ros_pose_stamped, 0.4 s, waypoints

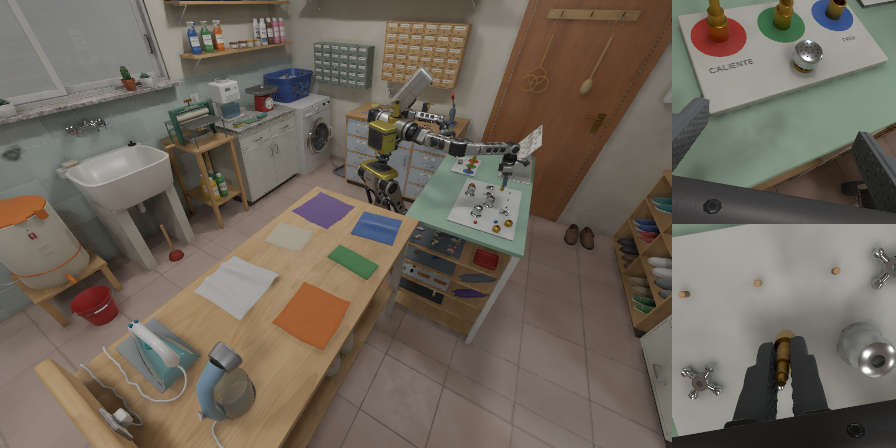R 266 -705 976, 8 -16 -98, -88 -48 1, 11. L 519 -142 952, -11 -77 -63, -99 14 0, 110. Base. Camera -1332 -1322 1797, 44 64 -63, 83 -56 1
right_pose: {position: {x: 0.2663, y: -0.7049, z: 0.9759}, orientation: {x: 0.858, y: -0.507, z: 0.075, w: 0.047}}
right_gripper: {position: 0.0113}
left_pose: {position: {x: 0.5190, y: -0.1419, z: 0.9517}, orientation: {x: 0.590, y: -0.683, z: 0.281, w: 0.325}}
left_gripper: {position: 0.1100}
base: {forward: 0.0000, left: 0.0000, turn_left: 0.000}

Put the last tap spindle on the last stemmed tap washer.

right_pose: {position: {x: 0.3334, y: -0.5673, z: 0.9780}, orientation: {x: 0.932, y: -0.351, z: 0.082, w: 0.030}}
right_gripper: {position: 0.0084}
left_pose: {position: {x: 0.5192, y: -0.1418, z: 0.9517}, orientation: {x: 0.590, y: -0.683, z: 0.282, w: 0.325}}
